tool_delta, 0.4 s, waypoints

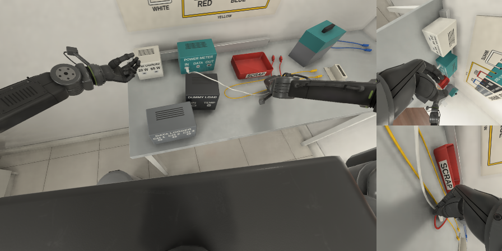R 382 547 438, 49 86 10, -19 0 98, 0, tips 13 36 105, 14 44 106, 5 37 57, -8 34 51, -17 33 46. L -185 353 422, 85 -30 44, -12 -91 -40, 24, tips 13 -21 105, 20 -58 105, 6 -58 105, -8 -34 56, -18 -33 51. Base. Head -7 64. Camera 559, 0 90 43, 100 0 0

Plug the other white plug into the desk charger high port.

R494501474500500500501t501511496i502488495m500500496r499501497l500501498 L500500500500500500501t500499500i500500500m500500500r500500500l500500500 B500500500
